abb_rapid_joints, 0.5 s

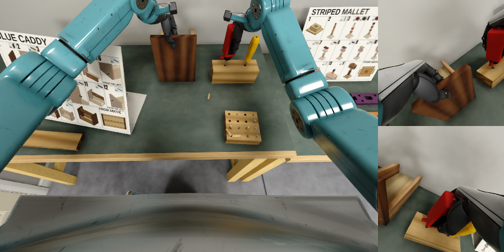R joints 59 10 -27 68 19 -75 35, 679 -153 965, 4 21 -98, 99 -16 1, 33, tips -3 24 121, 22 69 125, 6 75 126. L joints 73 12 -54 63 46 -66 38, 665 56 989, -4 -26 -97, -99 11 1, 11, tips 16 -29 125, 21 -55 124, 5 -55 123. Torso joints 327. Base. Head 0 62. Camera 125 0 1364, 47 0 -88, 0 -100 0
T_ROB_R: MoveAbsJ [59.1,9.8,-26.9,67.7,19.2,-74.9,34.8], vmax, fine, tool0;
T_ROB_R: g_MoveTo 32.8;
T_ROB_R: Set_thumb [-2.9,24.0,121.1];
T_ROB_R: Set_index [22.1,68.7,124.9];
T_ROB_R: Set_middle [6.4,74.8,126.1];
T_ROB_L: MoveAbsJ [72.9,12.5,-53.9,62.6,46.0,-66.0,38.2], vmax, fine, tool0;
T_ROB_L: g_MoveTo 10.6;
T_ROB_L: Set_thumb [16.1,-29.4,125.0];
T_ROB_L: Set_index [21.3,-55.2,123.8];
T_ROB_L: Set_middle [5.2,-54.7,123.1];
Set_torso [327.5];
Set_base [0.0,0.0,0.0];
Set_head [0.0,62.1];

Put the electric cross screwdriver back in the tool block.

T_ROB_R: MoveAbsJ [58.5,9.8,-27.0,67.6,18.9,-74.1,34.9], vmax, fine, tool0;
T_ROB_R: g_MoveTo 17.6;
T_ROB_R: Set_thumb [7.5,53.2,113.0];
T_ROB_R: Set_index [20.6,50.9,119.1];
T_ROB_R: Set_middle [5.8,62.2,122.7];
T_ROB_L: MoveAbsJ [73.0,12.5,-53.9,62.1,46.2,-65.7,37.4], vmax, fine, tool0;
T_ROB_L: g_MoveTo 0.3;
T_ROB_L: Set_thumb [18.0,-76.4,100.0];
T_ROB_L: Set_index [18.2,-23.6,103.1];
T_ROB_L: Set_middle [5.1,-46.7,118.7];
Set_base [0.0,-0.1,0.0];
